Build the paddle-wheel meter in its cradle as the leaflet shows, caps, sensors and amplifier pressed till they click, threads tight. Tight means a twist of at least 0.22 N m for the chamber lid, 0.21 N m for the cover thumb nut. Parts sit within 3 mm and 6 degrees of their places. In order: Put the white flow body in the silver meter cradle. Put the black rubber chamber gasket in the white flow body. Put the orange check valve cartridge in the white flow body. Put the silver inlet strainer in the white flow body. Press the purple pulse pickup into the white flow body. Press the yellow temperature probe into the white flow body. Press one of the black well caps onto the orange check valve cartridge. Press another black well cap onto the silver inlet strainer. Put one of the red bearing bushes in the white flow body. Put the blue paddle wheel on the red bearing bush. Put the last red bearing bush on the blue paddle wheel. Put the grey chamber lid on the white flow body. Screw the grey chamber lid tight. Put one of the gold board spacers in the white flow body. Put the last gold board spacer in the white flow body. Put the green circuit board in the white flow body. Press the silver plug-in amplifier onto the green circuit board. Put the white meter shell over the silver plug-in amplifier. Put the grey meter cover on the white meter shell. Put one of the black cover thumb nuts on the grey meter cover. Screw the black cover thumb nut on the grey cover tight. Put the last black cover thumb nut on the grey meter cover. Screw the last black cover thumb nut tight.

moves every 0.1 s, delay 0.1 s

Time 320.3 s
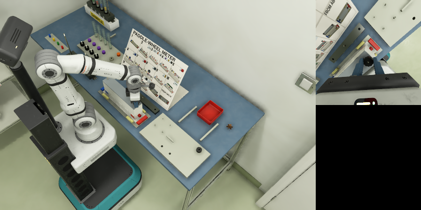C556 R473810465500600500507500400029e394708441

R500501500500545500500
R500501500500556500500
R500501500500556499500
R500501500501557499500
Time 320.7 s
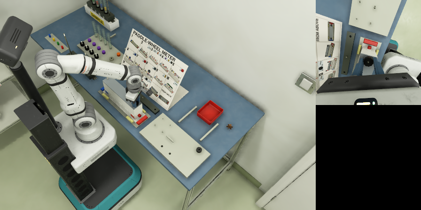C556 R473810465500600500449499414029e395708441

R500501500501557500500
R500501500501557500500
R500501500500556500500
R501501501500556500500
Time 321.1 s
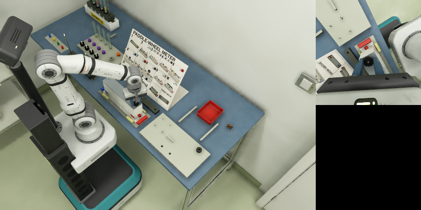C556 R472810465500600500402500478029e394708441

R501501501500557499500
R501501501500557499500
R501501500500557499500
R501501500501556499500
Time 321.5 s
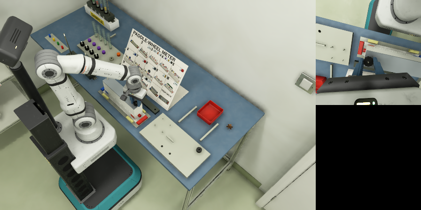C556 R472811465499600500417500555029e394708441

R501501500500556499500
R501501500500557499500
R501501500500557500500
R501501500500557500500
